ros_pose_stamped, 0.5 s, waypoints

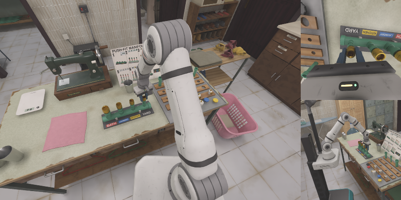R 548 202 126, 0 1 -100, -55 83 1, 27. Camera -1 151 805, 62 1 -78, 1 -100 0
pose: {position: {x: 0.5482, y: 0.2017, z: 0.1255}, orientation: {x: -0.288, y: 0.958, z: 0.003, w: 0.000}}
gripper: {position: 0.0272}

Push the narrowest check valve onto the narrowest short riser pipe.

pose: {position: {x: 0.5474, y: 0.2007, z: 0.1253}, orientation: {x: -0.288, y: 0.958, z: 0.003, w: 0.000}}
gripper: {position: 0.0426}
